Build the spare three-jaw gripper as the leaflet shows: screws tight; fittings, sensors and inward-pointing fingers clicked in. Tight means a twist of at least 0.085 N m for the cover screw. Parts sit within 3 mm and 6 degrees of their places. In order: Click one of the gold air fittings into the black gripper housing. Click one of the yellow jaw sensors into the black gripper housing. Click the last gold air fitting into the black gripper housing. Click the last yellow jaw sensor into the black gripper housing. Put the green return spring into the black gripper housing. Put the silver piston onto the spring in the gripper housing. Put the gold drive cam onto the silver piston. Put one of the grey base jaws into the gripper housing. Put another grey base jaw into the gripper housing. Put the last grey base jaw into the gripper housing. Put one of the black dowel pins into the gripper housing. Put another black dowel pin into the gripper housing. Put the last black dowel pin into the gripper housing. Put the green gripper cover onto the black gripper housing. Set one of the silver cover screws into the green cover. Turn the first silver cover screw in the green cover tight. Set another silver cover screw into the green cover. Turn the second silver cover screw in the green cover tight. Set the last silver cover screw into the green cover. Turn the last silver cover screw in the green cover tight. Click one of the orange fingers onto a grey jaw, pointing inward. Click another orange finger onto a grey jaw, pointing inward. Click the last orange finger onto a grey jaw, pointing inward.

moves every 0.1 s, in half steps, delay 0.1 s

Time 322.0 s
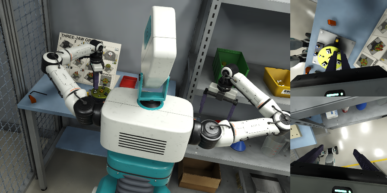C536 R612702498500600499588500453128e657659442 L453724566500600499445501583015e413652503

L500500500500384500500
L500500500500384500500
L502500501500382500500e504490501
L502500501500382500500
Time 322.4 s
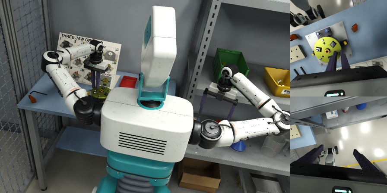C536 R612702498500600499588500453128e657659442 L453724566501600500401501510015e413651503

L500498500500382500500
L498500499500382500500
L499502502500390500484e503486497
L499500502500420500500
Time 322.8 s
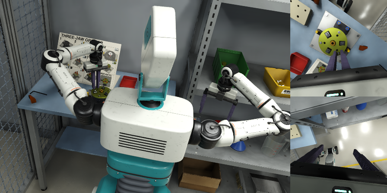C536 R612702498500600499588500453128e657659442 L453724567501600501428501431015e413649503

L502498501500456500500
L500500500499482502500
hold
L500500500500500500500
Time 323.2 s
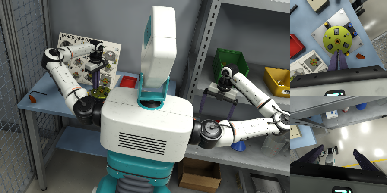C536 R612702498500600499588500453128e657659442 L453724568501600500444501417007e414648503

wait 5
L500502500
hold
hold
L500502500500550500500
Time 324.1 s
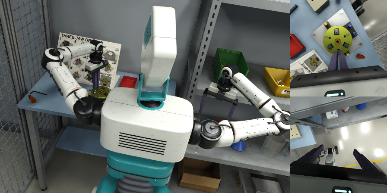C536 R612702498500600499588500453128e657659442 L453724568501600501443501418007e414648503

L500502500500600500500
L500502500500616500500
L500502500500618500500
L500502500500618500500e499508502
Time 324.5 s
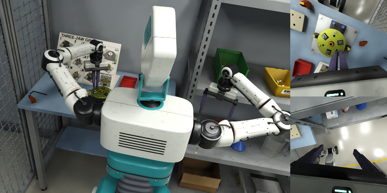C536 R612702498500600499588500453128e657659442 L453724567501600500401501484007e413651503

L500502500500618500500
L501502498500620500500
L501502498500620500500e497502497
L501502498500620500500
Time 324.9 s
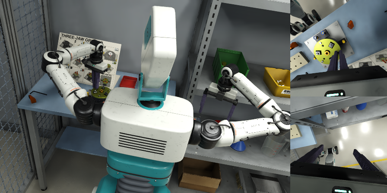C536 R612702498500600499588500453128e657659442 L453724566500600500426501567007e413652503

L501502498500618500500
L501502498498618499500
L501502498498620499500
L501502498500620500500e500500500
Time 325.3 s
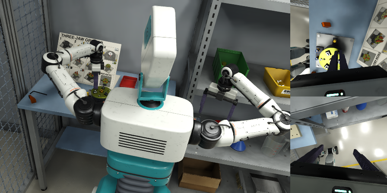C536 R612702498500600499588500453128e657659442 L452724566500600499507501600007e412654503

L501502498500608500515
L501502498500558500508
L500502500498498499500
L500502500498440499500
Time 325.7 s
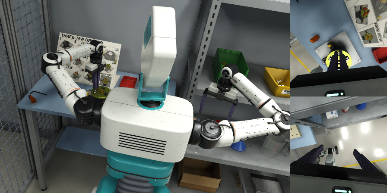C536 R612702498500600499588500453128e657659442 L452724566500600499548501588007e412654503

L501500498500400500500
L500498500500384500500
L499498502500382500500e503490500
L500500500500382500500
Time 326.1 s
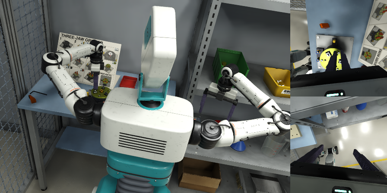C536 R612702498500600499588500453128e657659442 L453724566500600499470501595015e413653503

L500498500500382500500
L500500500500382500500
L500500500500382500500e503490500
L500500500500384500500
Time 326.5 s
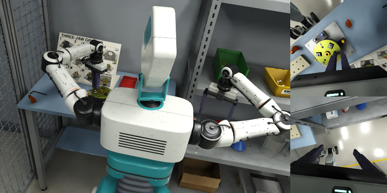C536 R612702498500600499588500453128e657659442 L453724566501600500407501537015e413651503

L500498500500384500500
L500500500500382500500
L500500500500382500500e503488500
L500500500500384500500
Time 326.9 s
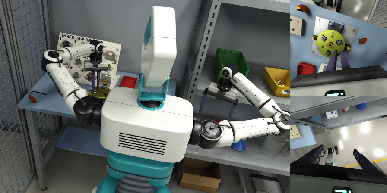C536 R612702498500600499588500453128e657659442 L453724567501600500413501451015e413649503

L502500501500384500500
L500502500500382500500
L500500500500382500500e506486500
L500500500500382500500
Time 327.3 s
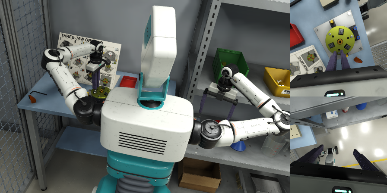C536 R612702498500600499588500453128e657659442 L453724568500600501482501402015e414647503

L502500501500390500484
L500502500500420500500
L499500502500456500500
L500500500500482500500
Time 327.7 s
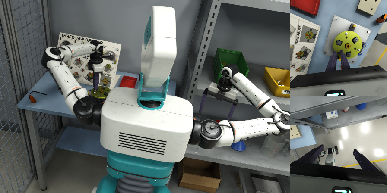C536 R612702498500600499588500453128e657659442 L452724568500600501541501409014e414646503

L500500500
hold
hold
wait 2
L500500500500546500500
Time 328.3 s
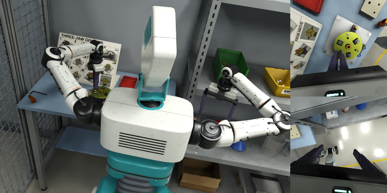C536 R612702498500600499588500453128e657659442 L452724568500600501543501410007e415646503

L500502500500594500500
L500502500500612500500
L500502500500612500500e499506502
L500502500500612500500
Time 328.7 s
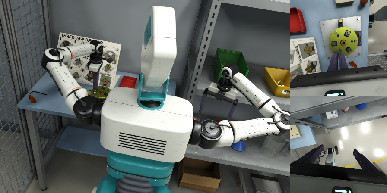C536 R612702498500600499588500453128e657659442 L453724568500600501468501405007e414648503

L500502500500614500500
L500502500500614500500
L500502500500614500500e498502499
L500502500500612500500
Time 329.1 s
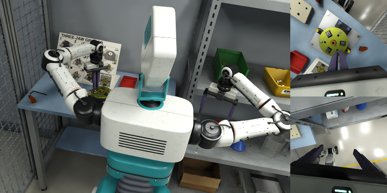C536 R612702498500600499588500453128e657659442 L453724567501600500408501462007e413650503

L500502500500612500500
L500502500500614500500
L500502500500614500500
L500502500500614500500
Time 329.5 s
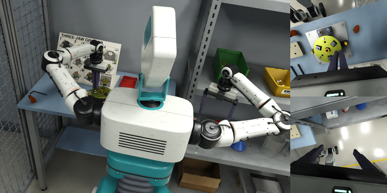C536 R612702498500600499588500453128e657659442 L453724566500600500410501544007e413652503

L502502501500614500500e500502500
L502502501498612499500
L502502501498612499500
L500502500500614500500
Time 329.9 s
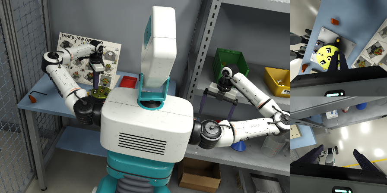C536 R612702498500600499588500453128e657659442 L452724566500600499474501597007e413653503

L500502500500614500500
L503502500500612500500e500500500
L503502500500612500500
L503502500500614500500
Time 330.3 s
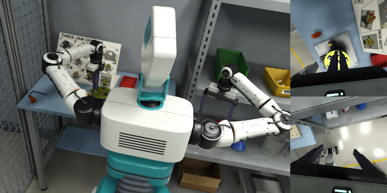C536 R612702498500600499588500453128e657659442 L452724566499600500556501583007e413654503

L503502500498614499500
L501502498498614499500
L501502498500610500500e498502499
L500500500500462500500
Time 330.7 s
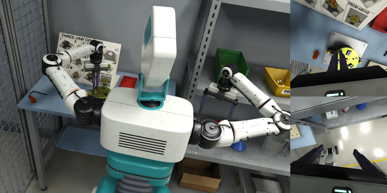C536 R612702498500600499588500453128e657659442 L452724567499600500599501514008e412655503

hold
hold
hold
hold
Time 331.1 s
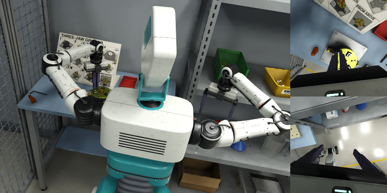C536 R612702498500600499588500453128e657659442 L452724567499600499587501548007e412655504

L502500501500534500500
L502500501500570500500
L502500501500586500500
L502500501500586500500
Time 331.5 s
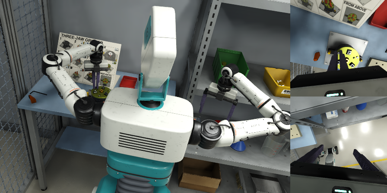C536 R612702498500600499588500453128e657659442 L452724567499600500600501510008e412656504

L502500501500586500500
L503502500500580500500
L503502500502550501500
hold
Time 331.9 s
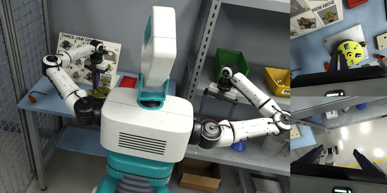C536 R612702498500600499588500453128e657659442 L452724568499600501591501458008e412657504

L501502498500502500500
hold
L501502498498500499515
L503502500498500499508
hold
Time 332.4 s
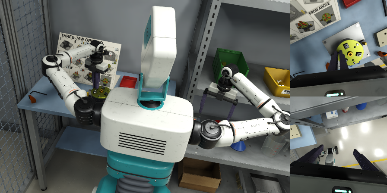C536 R612702498500600499588500453128e657659442 L452724568499600501590501456008e412657504

L501502498500498500500
hold
hold
L499500502500498500500
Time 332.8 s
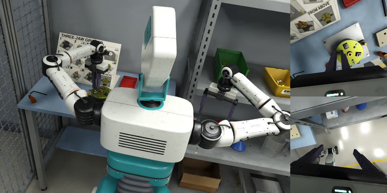C536 R612702498500600499588500453128e657659442 L452724568499600501590501456016e412657504

L499500502500488500500
L500500500500474500500e503492503
L500498500500446500500
L502496501500422500500
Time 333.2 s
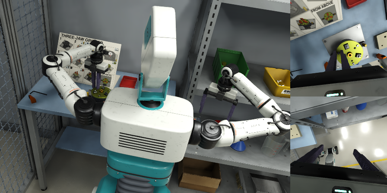C536 R612702498500600499588500453128e657659442 L452724567499600500595501470016e412656504

L500496500500412500500
L501496498500410500500
L501498498501410498500e498490496
L501500498501410498500
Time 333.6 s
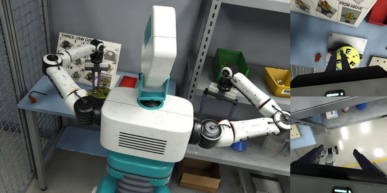C536 R612702498500600499588500453128e657659442 L452723567499600500594501535016e413655504

L498498499500410500500
L498500499500414500484
L500500500500436500500
L500500500500462500500
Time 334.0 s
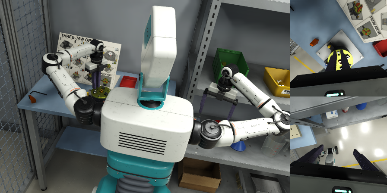C536 R612702498500600499588500453128e657659442 L452723566499600500554501584016e412654504

L500500500500482500500
hold
hold
hold
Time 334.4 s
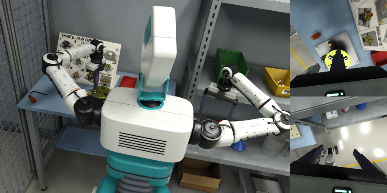C536 R612702498500600499588500453128e657659442 L452723566499600499543501590000e412654504

hold
L500500500500500500520
hold
hold
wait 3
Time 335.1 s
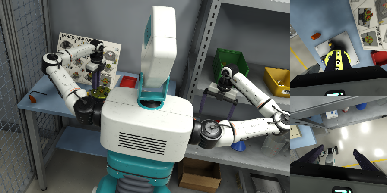C536 R612702498500600499588500453128e657659442 L452723566499600499543501590020e412654504

L499502502
L499504502
L499504502
L500504500
L500504500
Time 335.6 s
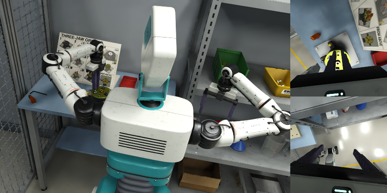C536 R612702498500600499588500453128e657659442 L452724566499600499543501590020e413655504

hold
hold
L500500500500500500480
hold
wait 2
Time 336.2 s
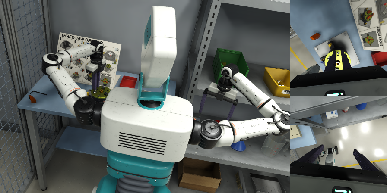C536 R612702498500600499588500453128e657659442 L452724566499600499543501590019e413655504

hold
hold
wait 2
L502500501501510498500
L502500501501520498500
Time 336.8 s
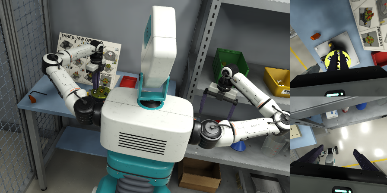C536 R612702498500600499588500453128e657659442 L452724566499600499544501590008e412655504

L500500500500524500500
L500500500500490500500
hold
hold
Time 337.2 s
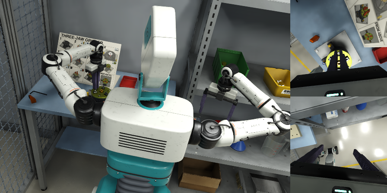C536 R612702498500600499588500453128e657659442 L452724566500600499546501589008e412655503

hold
hold
L500500500500514500500
L500500500500528500500
L500500500500534500500
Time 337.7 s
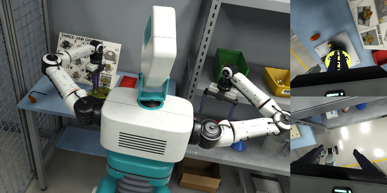C536 R612702498500600499588500453128e657659442 L452724566500600499551501586009e412655503

L499500502500532500500
L499500502500520500500
hold
hold
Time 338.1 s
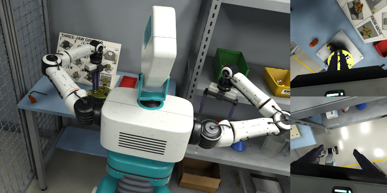C536 R612702498500600499588500453128e657659442 L452724566500600499566501575008e412656504

L500500500500512500500
L500498500500522500500
L500498500500518500500
hold
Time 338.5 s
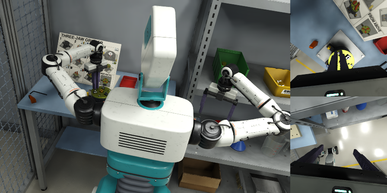C536 R612702498500600499588500453128e657659442 L452724566500600499573501568008e412656504

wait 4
L502496501
hold
hold
L502496501500512500500
L502496501500522500500
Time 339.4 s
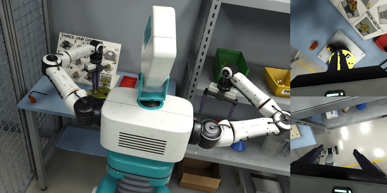C536 R612702498500600499588500453128e657659442 L452724567500600499576501564008e412656504

L503496500502518501500
hold
hold
L503498500500512497500
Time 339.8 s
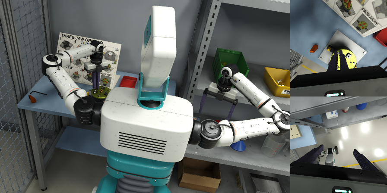C536 R612702498500600499588500453128e657659442 L452724567499600500581501558008e412656504

L503498500498522499500
L503498500500518500500
hold
hold
